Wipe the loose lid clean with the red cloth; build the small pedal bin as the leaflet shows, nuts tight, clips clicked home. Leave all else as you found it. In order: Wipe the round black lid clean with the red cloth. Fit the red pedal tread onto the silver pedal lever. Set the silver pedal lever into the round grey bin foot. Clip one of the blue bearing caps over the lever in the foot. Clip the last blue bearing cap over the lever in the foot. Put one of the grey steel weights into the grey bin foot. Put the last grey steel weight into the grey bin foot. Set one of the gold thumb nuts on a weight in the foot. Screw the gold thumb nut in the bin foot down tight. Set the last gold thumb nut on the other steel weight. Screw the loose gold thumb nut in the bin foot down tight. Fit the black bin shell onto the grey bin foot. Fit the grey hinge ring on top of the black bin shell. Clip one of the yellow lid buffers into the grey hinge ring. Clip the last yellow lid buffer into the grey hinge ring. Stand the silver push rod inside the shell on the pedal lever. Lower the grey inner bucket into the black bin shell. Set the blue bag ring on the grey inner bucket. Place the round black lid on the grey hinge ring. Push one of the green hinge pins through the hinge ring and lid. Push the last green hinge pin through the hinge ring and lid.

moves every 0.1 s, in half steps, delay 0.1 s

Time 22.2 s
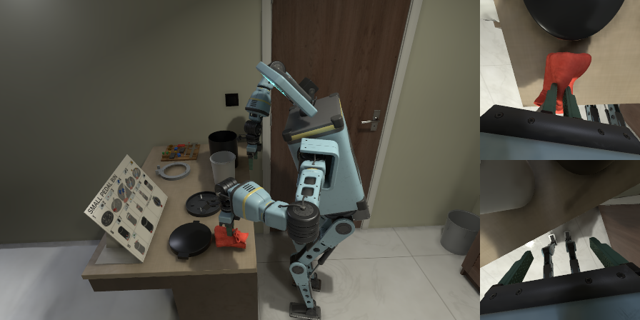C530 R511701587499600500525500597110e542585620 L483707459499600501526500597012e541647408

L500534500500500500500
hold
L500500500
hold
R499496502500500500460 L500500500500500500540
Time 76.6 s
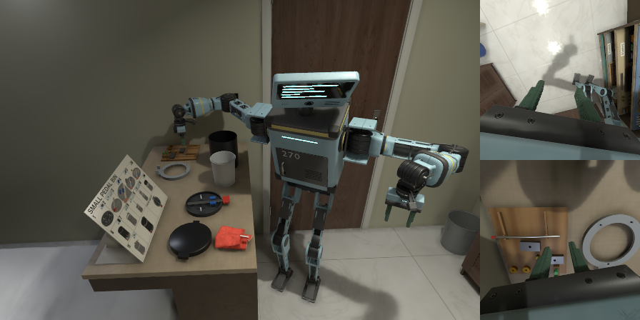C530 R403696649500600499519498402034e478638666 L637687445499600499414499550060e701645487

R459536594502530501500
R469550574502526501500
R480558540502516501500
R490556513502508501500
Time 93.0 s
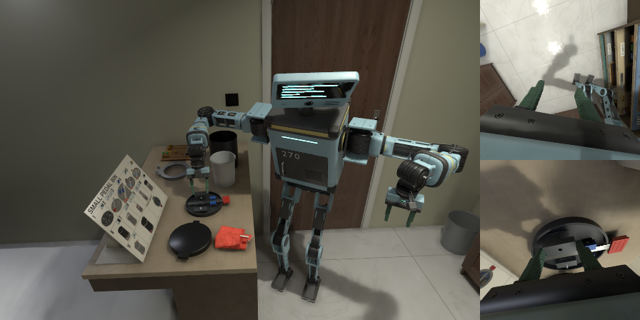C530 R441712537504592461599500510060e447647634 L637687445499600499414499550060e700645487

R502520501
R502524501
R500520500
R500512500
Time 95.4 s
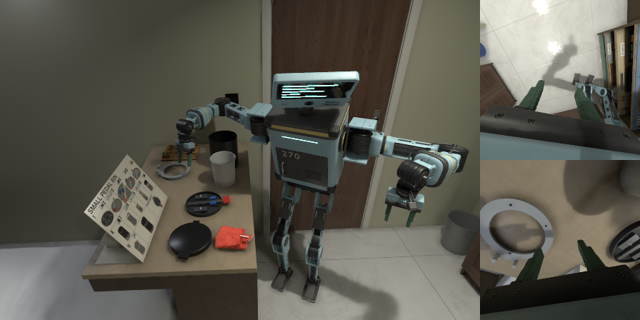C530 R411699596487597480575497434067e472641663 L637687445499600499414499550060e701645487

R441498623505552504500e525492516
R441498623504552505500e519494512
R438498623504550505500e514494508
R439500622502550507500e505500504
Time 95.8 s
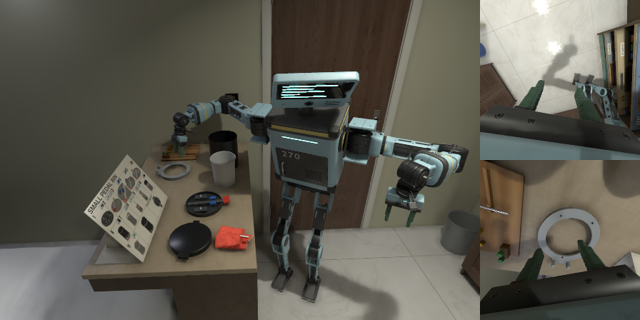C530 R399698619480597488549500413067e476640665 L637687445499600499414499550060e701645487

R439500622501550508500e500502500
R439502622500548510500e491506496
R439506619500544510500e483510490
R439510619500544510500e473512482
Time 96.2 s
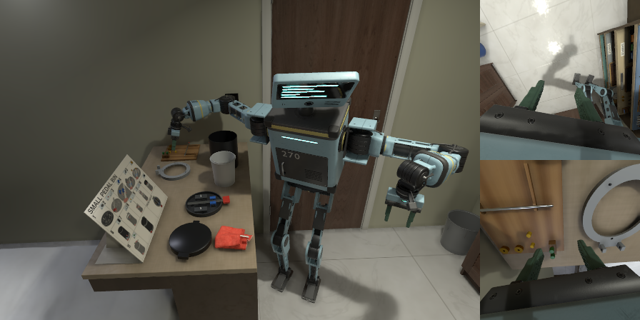C530 R386699646473596498513502401067e476641665 L637687445499600499414499550060e700645487

R442522611499540512500e467518478
R450534597499536512500e465524474
R464546568500528510500e470526477
R480554530501514506500
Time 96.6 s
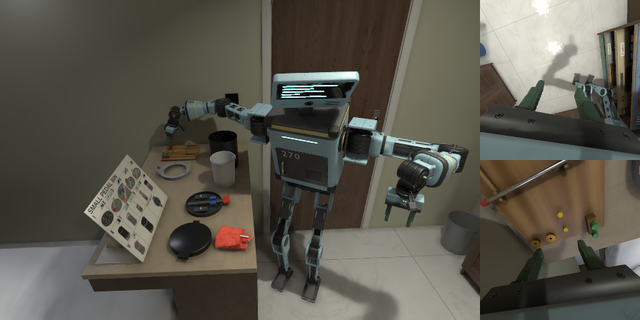C530 R374703671466594506482500402067e469645660 L637687445499600499414499550060e700645487

R492544507500506503500
R498522499
hold
hold
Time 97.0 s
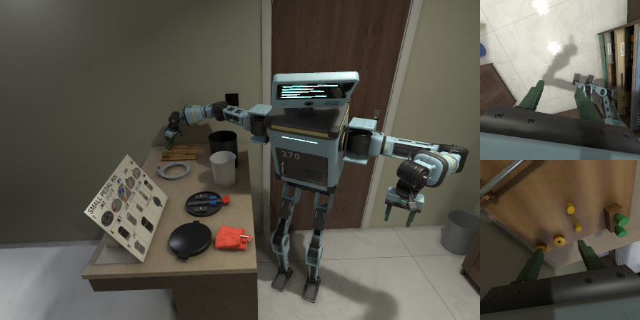C530 R372712675464593509475499403067e467648658 L637687445499600499414499550060e700645487

hold
R498502499500500500464
hold
hold
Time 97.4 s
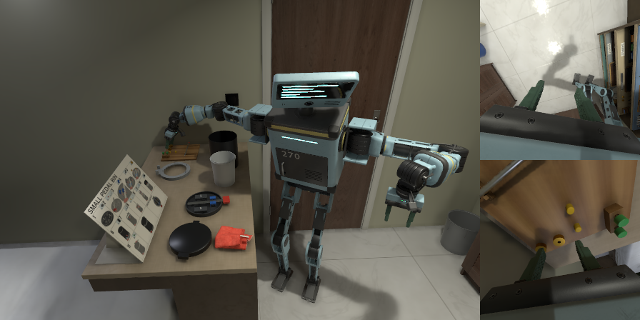C530 R372712675464593509475499403051e467648658 L637687445499600499414499550060e700645487

hold
hold
hold
R500506500
R503516500
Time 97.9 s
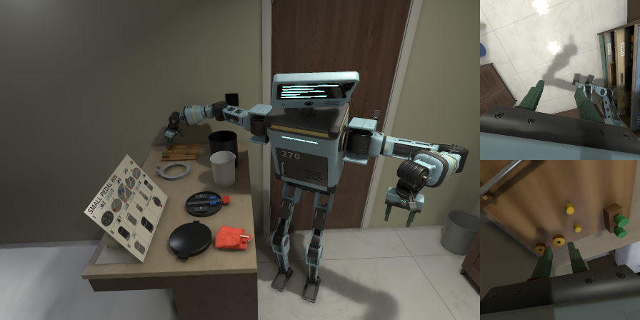C530 R372712675464593509475499403031e466648658 L637687445499600499414499550060e700645487

R503524500502498501500
R500526500
R500518500500500500500
R500508500
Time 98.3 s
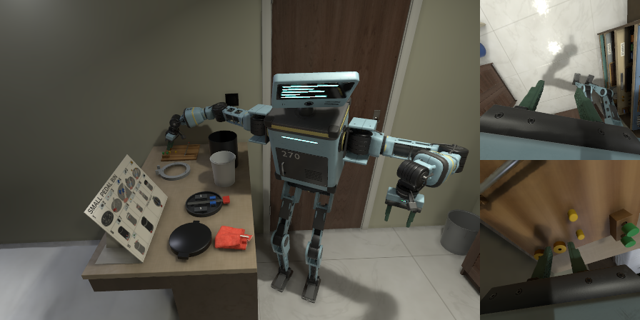C530 R372717675464593509476500403031e466649658 L637687445499600499414499550060e700645487

hold
hold
R500500500500500500469 L466504515500504503500
L428510529500508507500
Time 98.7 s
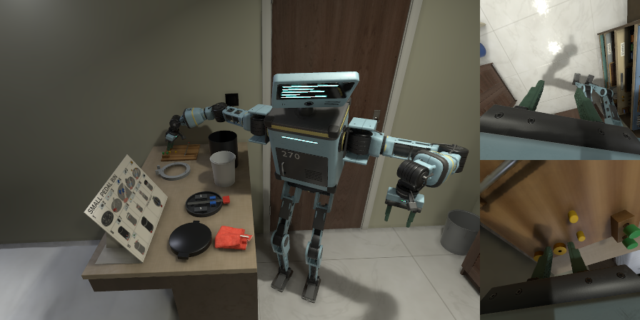C530 R372718675464593509475500403029e466650658 L636687446499600499414499550060e700645487

L396514535498514513500
L378514539497520518500
L370514543494522521500
R500496500 L368514543493522522500
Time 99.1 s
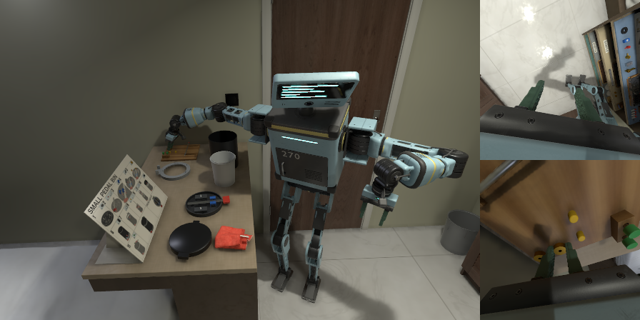C530 R372718675464593509475500403022e466650658 L613690454488599498421492561060e694645478

R500472500500498500500 L368512543493524522500e435496439
R502446494504492498500 L369510545492526524500
R512436471510476493500 L370510547491526526500
R522438444514460488500e515472514 L372510551491526526500
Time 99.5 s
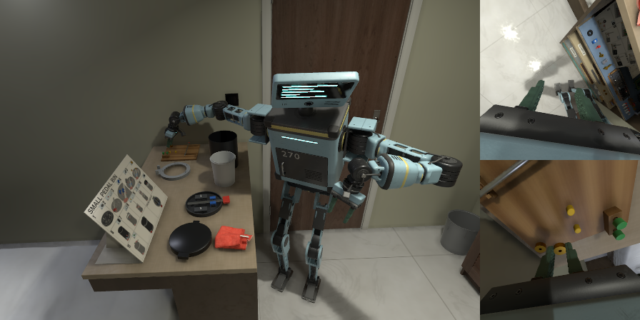C530 R372710673465593509480502402022e467647659 L585692464471596497436483575060e679645465

R532452417518448483500e516476512 L373508553488524526500
R541468396520440480500e514476508 L372508554485524526500
R545480386520436480500e508478503 L372506557484524525500
R549488384518434479500e500480497 L376506559485524524500
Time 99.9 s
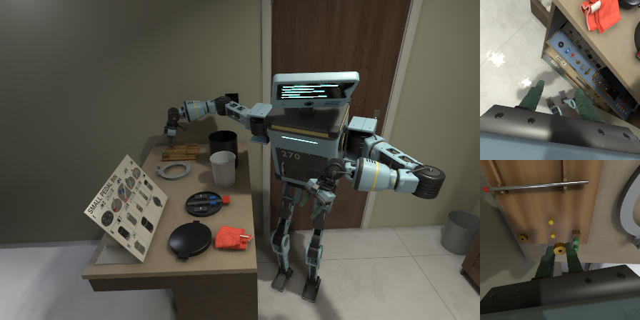C530 R380700654473596510521516404022e471641661 L557694476454588495454481587060e658649454

R550496383515432476500e490488490 L376506562485522524500
R550498383515430476500e484492485 L378504563482520524500
R550498383512428477500e477496480 L380504567480518523500
R552498384511426476500e471502476 L381504569482518521500
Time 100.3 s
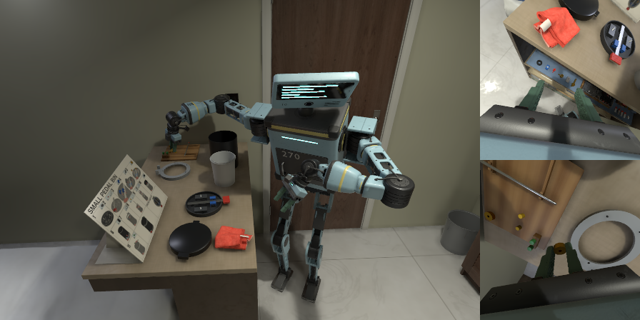C530 R391698629483598511569520430022e469638660 L531695490439579494472485595060e632654449

R551498386508426476500e464510471 L383506570483516520500
R551498386508426476500 L385506571483516520500
R551498388505426476500 L388508573484514518500
R550498390505426476500 L389510575485510516500e388526553
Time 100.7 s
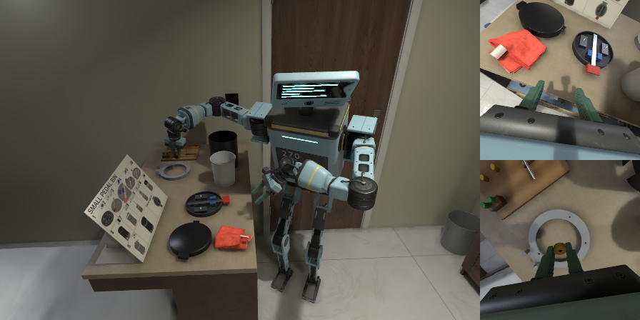C530 R402698604494599511598508480022e462639653 L506696506427569494486494599060e604659454

R550494390502426477500 L391514576490506510500e388518563
R550496390500426477500 L395520577e396518572
R550496390498428476500 L409530569e412522574
R550494390496428475500 L427540558e435526567
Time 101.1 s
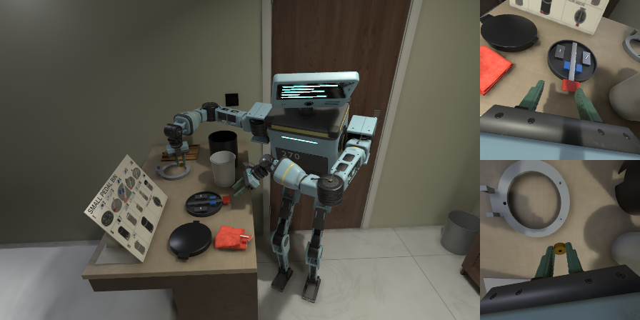C530 R413697581504599512593492535022e452642642 L483700523423564494491499600060e580664468

R554494388494428475500 L459550532499500502500e466530545
R554494388491428476500 L484550508e492528521
R552496387490428477500 L497536498
R553498385488430476500
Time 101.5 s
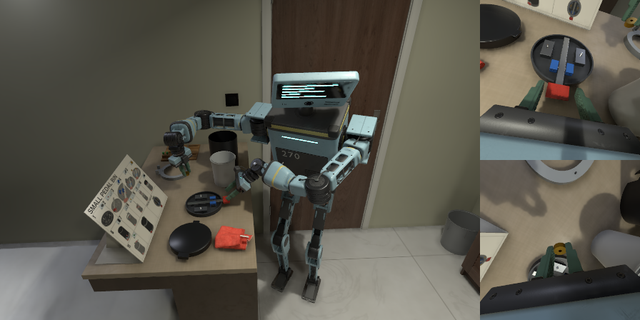C530 R424695556516598513558480579022e443647624 L476710529423564493491499600060e572670478

R552500387487432478500
R552502387484434478500
R551508386482436477500
R548516389481438478500
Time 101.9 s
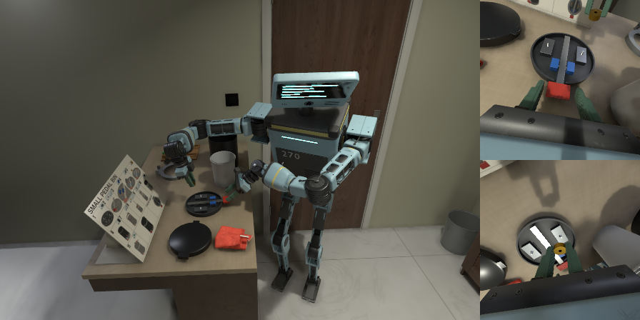C530 R436695531526596513508484598022e438653602 L476711529423563493491499600060e572671478

R541534406482444481500
R530550430485454484500
R518560463488470489500e507518468 L500500500
R507556488494486495500e504516491
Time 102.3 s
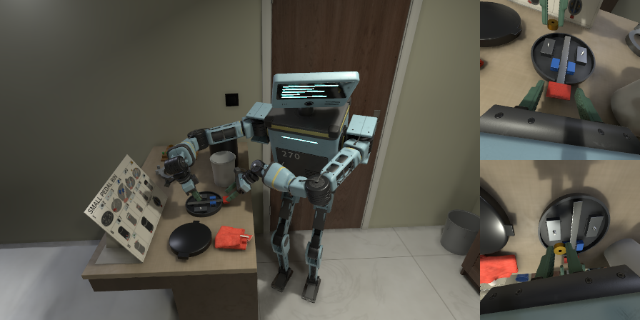C530 R444704512534593514468497595022e439659582 L476711529423563493491499600060e572671478

R500532500e502512501
R500512500498498499500
hold
hold
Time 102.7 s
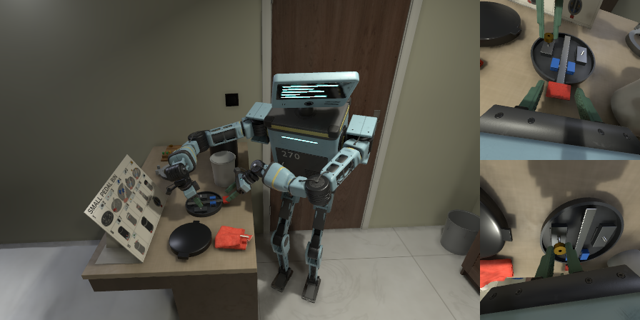C530 R444710512535593513464500593022e440661581 L476711529423564493491499600060e572671478

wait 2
R497506500502502501500 L502508501
R496510502 L502514501
R497510500 L502518501
R499506502 L500516500
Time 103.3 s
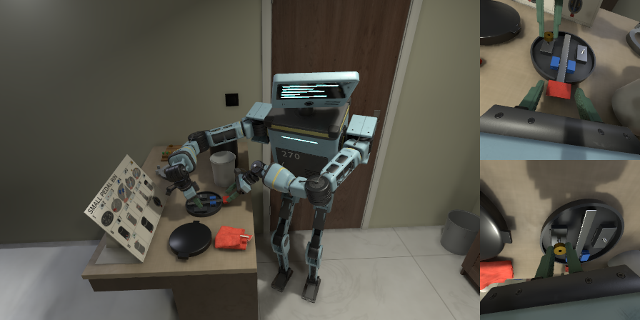C530 R444711512535593514465499594022e440661580 L476712529423564494491499600060e572672478

L502516501
R500502503 L502516501
R497502500 L502510501
R498502499
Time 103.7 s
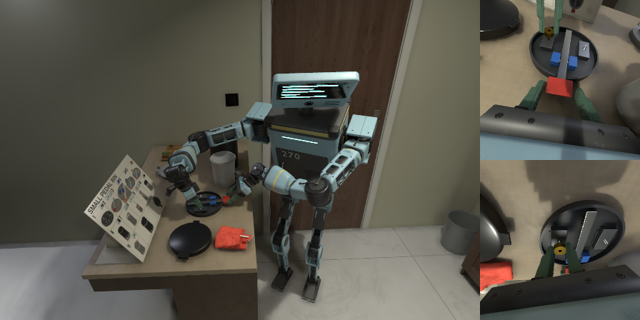C530 R444712512535593513465500594022e440662581 L476716529423564493491499600060e573674479

L500500500
R501504498
R500510500
R500514500
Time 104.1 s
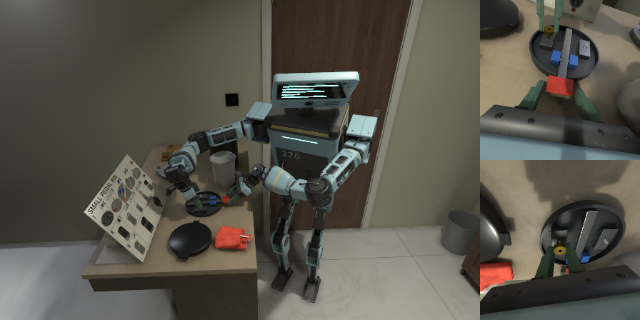C530 R444712512535593514465499594022e440662580 L476716529423563493491499600060e573675479

hold
hold
hold
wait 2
R499506502500500500510
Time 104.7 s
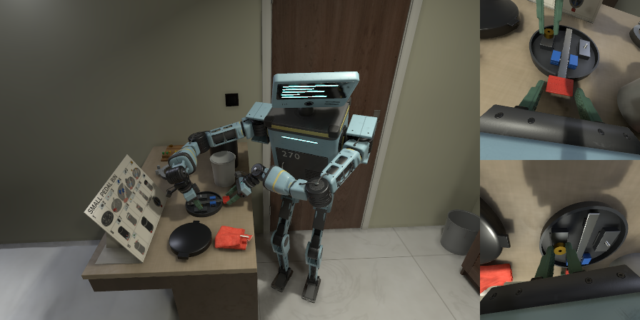C530 R444713512535593513465500594022e440662580 L476716529423563493491499600060e573675479

R499506502500500500509
R500502500
hold
R501498498495500514500
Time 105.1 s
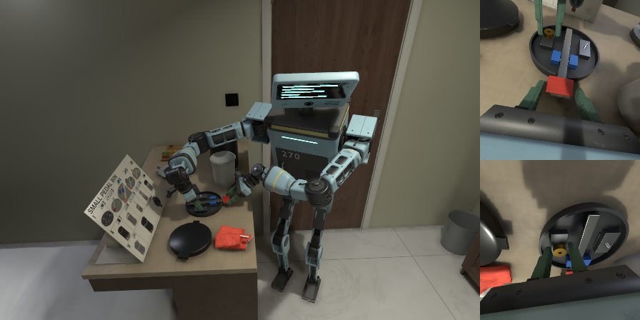C530 R444714512535593513465500594031e440663581 L476716529423564493491499600060e573675479

R500500500486500535500
R500500500482500547500
R502500501484500545500
R500502500487500530500
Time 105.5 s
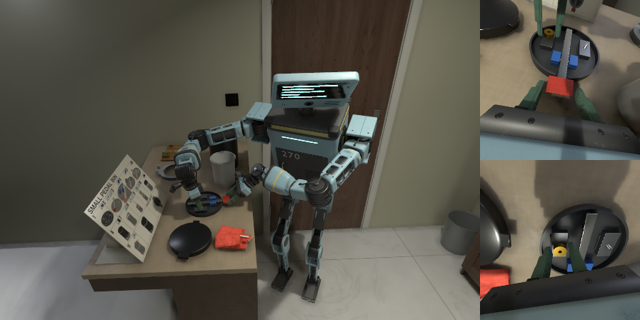C530 R444714512514599506465499594031e439661586 L476716529423563493491499600060e573675479

R500502500495500514500
hold
hold
hold
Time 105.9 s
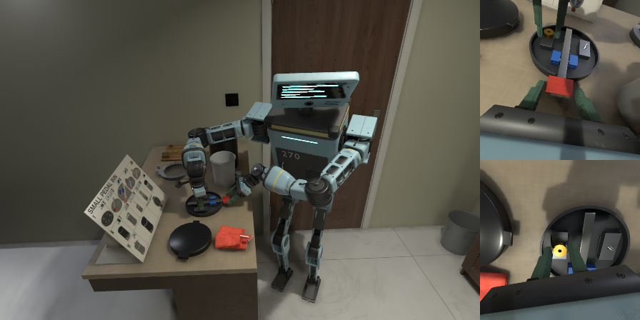C530 R444715512499600500465499594031e439660589 L476716529423563493491499600060e573675479

R500500500500504500469 L500500500500500500460
R500500500500518500500 L500500500500500500460
R500500500500556500500 L500500500500500500460
R500500500500592500500 L500500500500500500490
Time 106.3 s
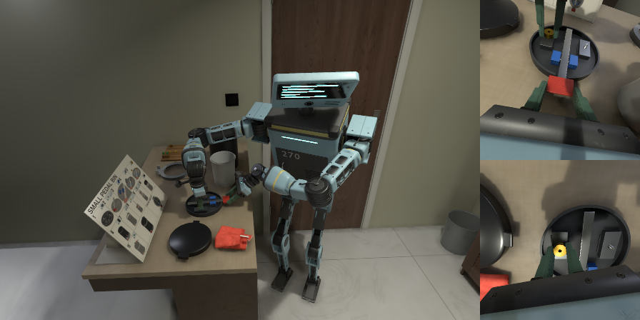C530 R444715512500600500471499596022e439660589 L476716529423563493491499600049e573675479

R500500500500608500500 L500500500500500500490
R500500500499612502500e499498502 L500500500500500500490
R500500500499612502500
R500500500500612500500
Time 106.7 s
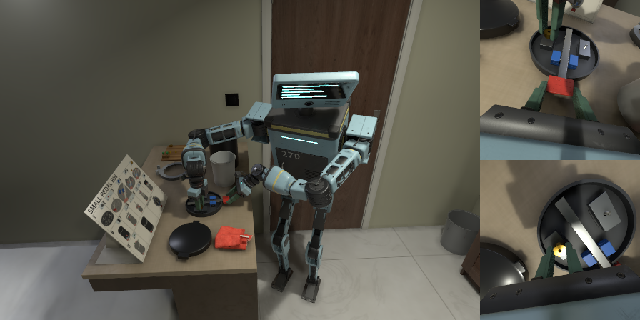C530 R444715512500600500544500590022e439661589 L476716529423563493491499600049e573675479

R500500500499612502500
R499500502499612502500
R499500502499612502500
R500500500499612502500
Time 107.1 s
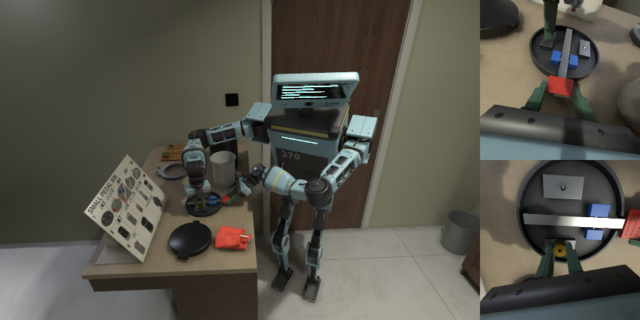C530 R444715512500600500596500527022e439662589 L476716529423564493491499600049e573675479

R500500500500612500500
R502500501500612500500e500498500
R502498501499612502500
R502498501500612500500
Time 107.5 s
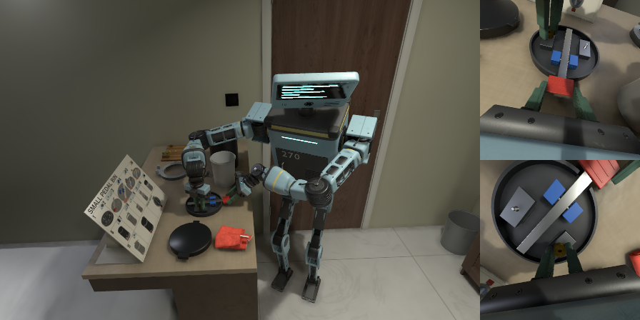C530 R444715512500600500584500446022e439663589 L476716529423564493491499600049e573675479

R502498501500612500500
R502498501500612500500
R502498501500612500500
R502498501500612500500
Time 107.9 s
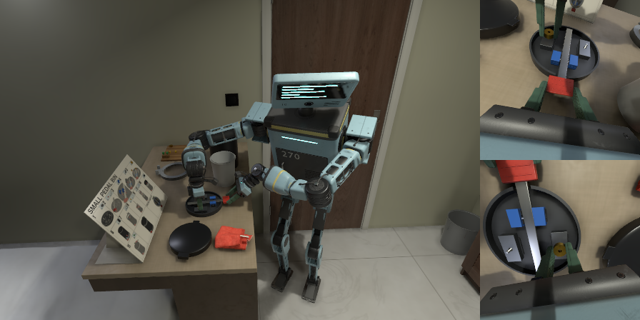C530 R444715512500600500516500401022e440665589 L476716529423564493491499600049e573675479

R502498501500612500500
R500498500500612500500e501500498
R500498500500612500500
R500498500500606500500
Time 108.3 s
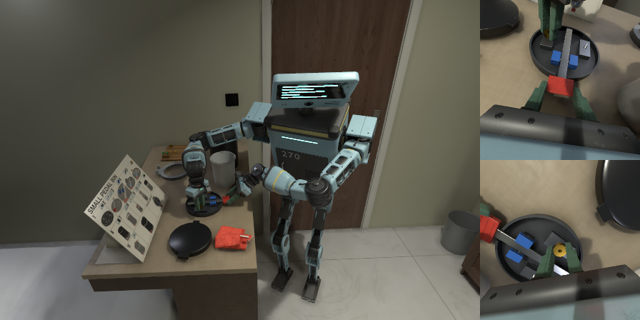C530 R444715512500600500437500422022e440666589 L476716529423564493491499600049e573675479

R500498500500566500500
R500498500500524500500
hold
hold
